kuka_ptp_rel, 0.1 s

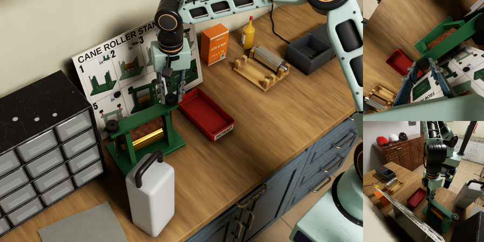R joints 25 53 54 84 -45 66 -110, 592 77 1004, 0 0 -100, 54 84 0, 34. Torso joints 431. Base. Camera -9 615 1876, 45 -44 -77, -68 -73 1

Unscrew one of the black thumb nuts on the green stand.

PTP_REL {A1 0.38, A2 0.33, A3 0.67, A4 0.03, A5 -0.55, A6 0.28, A7 -3.65}
GRIP(0.7)
